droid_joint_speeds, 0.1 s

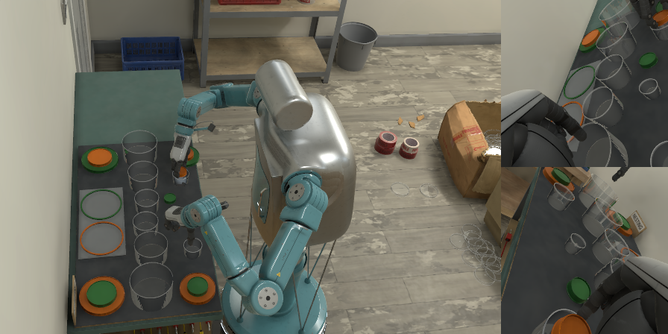R joints 38 51 -31 134 67 -77 -1, 390 -158 65, 1 2 -100, 50 87 2, 28, tips 15 14 124, 15 68 125, 6 45 63. L joints 53 49 -26 129 73 -90 11, 433 190 151, 0 0 -100, -67 74 0, 49, tips 15 -1 125, 15 -88 126, 6 -44 74. Torso joints 267. Base. Camera 565 1296 1515, -20 -69 -69, -98 19 10

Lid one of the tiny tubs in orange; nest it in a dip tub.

[-0.06, 0.35, 0.32, 0.10, 0.41, 0.05, -0.10, 0.68, -0.001, -0.016, 0.000, 0.000, 0.013, 0.000, 0.000, 0.000, 0.000, 0.33, -0.61, -0.49, -0.03, -0.36, -0.15, 0.30, 0.53, 0.000, 0.000, 0.000, 0.000, 0.046, -0.002, 0.000, 0.000, 0.000, 0.000, 0.000, 0.000, 0.00]
